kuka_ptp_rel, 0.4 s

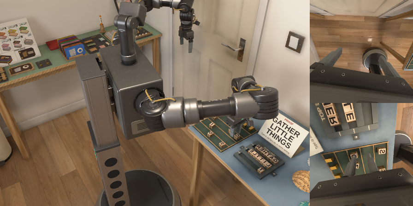R joints 100 27 -114 108 -70 3 66, 495 -205 64, 0 -1 -100, -97 -23 0, 31. L joints 124 48 -121 93 -84 21 130, 524 426 225, 0 0 -100, 0 -100 0, 110. Torso joints 680. Base. Camera -189 -1001 1070, 25 73 -63, 93 -36 -4

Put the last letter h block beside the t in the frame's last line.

R: PTP_REL {A1 -1.00, A2 -13.86, A3 2.13, A4 -5.66, A5 0.19, A6 1.37, A7 7.54}
L: PTP_REL {A1 0.04, A2 -0.06, A3 0.01, A4 -0.02, A5 -0.05, A6 0.05, A7 0.01}
